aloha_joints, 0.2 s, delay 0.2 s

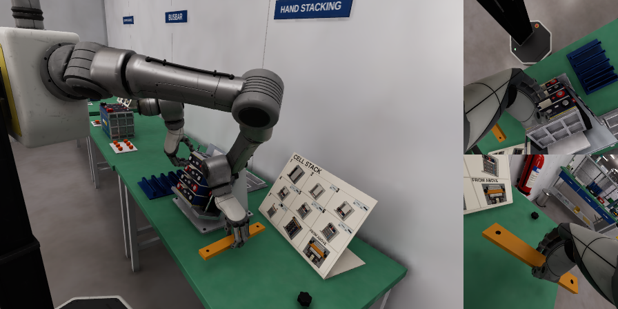R joints 58 77 -104 110 -126 76 -17, 362 -488 105, 1 5 -100, -20 -98 -5, 31, tips 15 27 134, 25 73 135, 7 74 135, -12 73 132. L joints 86 3 -89 111 67 -90 -63, 439 -183 279, 77 -6 -64, 63 -16 76, 32, tips 15 -26 134, 25 -75 135, 6 -75 135, -12 -75 132. Torso joints 883. Base. Camera -228 -895 682, 74 56 -38, 62 -78 7
[1.496, 0.052, -1.546, 1.931, 1.174, -1.563, -1.097, 0.31, 0.015, -0.026, 0.134, 0.025, -0.075, 0.135, 0.006, -0.075, 0.135, -0.012, -0.075, 0.132, 1.008, 1.342, -1.821, 1.913, -2.200, 1.325, -0.289, 0.30, 0.015, 0.027, 0.134, 0.025, 0.073, 0.135, 0.007, 0.074, 0.135, -0.012, 0.073, 0.132, 0.883, 0.000, 0.000, 0.000]

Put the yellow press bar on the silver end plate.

[1.440, 0.129, -1.460, 1.921, 1.300, -1.593, -0.933, 0.31, 0.014, -0.026, 0.134, 0.025, -0.074, 0.135, 0.006, -0.075, 0.135, -0.012, -0.075, 0.132, 1.197, 1.553, -1.808, 2.141, -2.159, 1.343, -0.553, 0.16, 0.016, 0.050, 0.128, 0.024, 0.062, 0.132, 0.007, 0.067, 0.134, -0.011, 0.070, 0.132, 0.883, 0.000, 0.000, 0.000]
